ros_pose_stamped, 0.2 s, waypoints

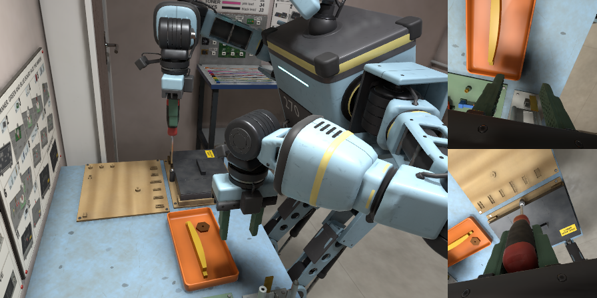R 465 -16 1048, -1 2 -100, -28 -96 -2, 29. L 394 318 958, 0 0 -100, -100 2 0, 51. Base. Camera 599 758 1399, -30 -82 -48, -95 29 9
right_pose: {position: {x: 0.4648, y: -0.0157, z: 1.0482}, orientation: {x: -0.990, y: 0.143, z: 0.004, w: 0.009}}
right_gripper: {position: 0.0290}
left_pose: {position: {x: 0.3940, y: 0.3175, z: 0.9584}, orientation: {x: 0.699, y: -0.715, z: 0.001, w: 0.002}}
left_gripper: {position: 0.0505}
base: {forward: 0.0000, left: 0.0000, turn_left: 0.000}

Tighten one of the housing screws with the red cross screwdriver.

right_pose: {position: {x: 0.4652, y: -0.0170, z: 1.0482}, orientation: {x: -0.993, y: -0.118, z: 0.002, w: 0.006}}
right_gripper: {position: 0.0001}
left_pose: {position: {x: 0.3938, y: 0.3175, z: 0.9585}, orientation: {x: 0.699, y: -0.715, z: 0.001, w: 0.002}}
